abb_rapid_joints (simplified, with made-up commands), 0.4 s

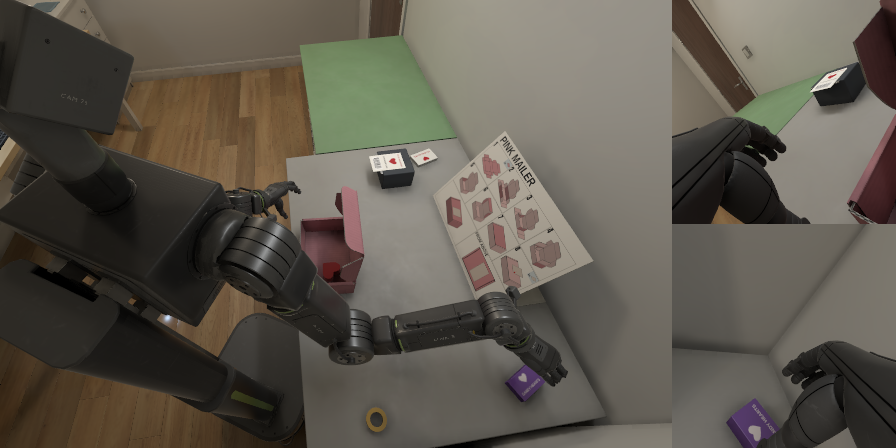R joints -1 23 66 92 -14 -71 42, 205 -739 119, 10 -21 -97, -25 -95 18, 77, tips 12 -6 105, 17 84 106, 3 84 105, -11 85 102, -23 85 87. L joints 27 23 -76 122 -20 -81 80, 400 -43 117, 29 -23 -93, -95 6 -31, 74, tips 13 4 104, 18 -82 105, 4 -82 105, -11 -83 102, -23 -82 89. Torso joints 841. Base. Camera -84 -406 867, 51 23 -83, 37 -93 -3
T_ROB_R: MoveAbsJ [-0.8,22.7,66.0,92.2,-13.8,-70.8,42.4], v10, fine, tool0;
T_ROB_R: g_MoveTo 77.2;
T_ROB_R: Set_thumb [12.3,-5.5,104.7];
T_ROB_R: Set_index [17.3,84.1,105.6];
T_ROB_R: Set_middle [3.1,84.5,105.5];
T_ROB_R: Set_ring [-10.6,84.9,102.5];
T_ROB_R: Set_little [-23.2,84.9,87.4];
T_ROB_L: MoveAbsJ [27.0,22.6,-76.3,121.6,-19.5,-80.6,80.5], v10, fine, tool0;
T_ROB_L: g_MoveTo 73.6;
T_ROB_L: Set_thumb [12.6,3.8,104.4];
T_ROB_L: Set_index [17.8,-82.3,105.0];
T_ROB_L: Set_middle [3.8,-82.4,105.0];
T_ROB_L: Set_ring [-10.8,-83.0,102.1];
T_ROB_L: Set_little [-22.9,-81.9,88.9];
Set_torso [840.6];
Set_base [0.0,0.0,0.0];

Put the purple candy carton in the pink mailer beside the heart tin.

T_ROB_R: MoveAbsJ [2.2,30.6,68.0,75.0,-20.3,-68.9,50.1], v200, fine, tool0;
T_ROB_R: Set_thumb [12.4,-4.9,104.8];
T_ROB_R: Set_middle [3.2,83.9,105.4];
T_ROB_R: Set_ring [-10.6,84.3,102.4];
T_ROB_R: Set_little [-23.1,84.9,87.4];
T_ROB_L: MoveAbsJ [26.9,22.7,-76.2,121.7,-19.5,-80.5,80.5], v10, fine, tool0;
T_ROB_L: g_MoveTo 73.5;
T_ROB_L: Set_thumb [12.5,3.8,104.4];
T_ROB_L: Set_index [17.8,-83.0,105.3];
T_ROB_L: Set_middle [3.8,-82.2,105.0];
T_ROB_L: Set_ring [-10.8,-83.1,102.1];
T_ROB_L: Set_little [-23.1,-83.3,88.9];
